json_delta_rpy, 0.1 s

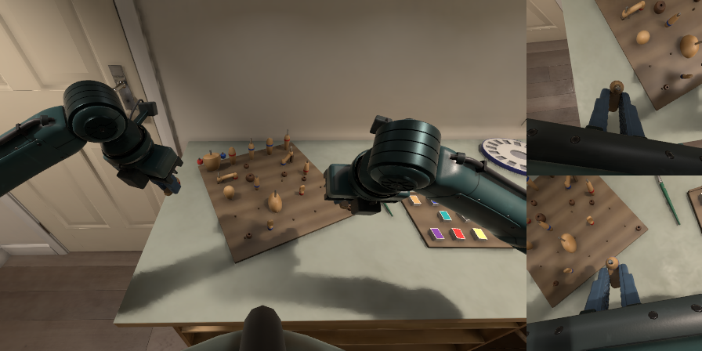R 423 -157 174, 51 -3 -86, -6 -100 0, 15. L 462 191 170, 33 -11 -94, -32 -95 0, 15. Base. Head 0 41. Camera 113 0 503, 75 0 -66, 0 -100 0

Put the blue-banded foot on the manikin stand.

{"right": {"grip": 0.00}, "left": {"grip": 0.00}, "base": {"forward": -0.2, "left": -6.5, "turn_left": 0.0}}
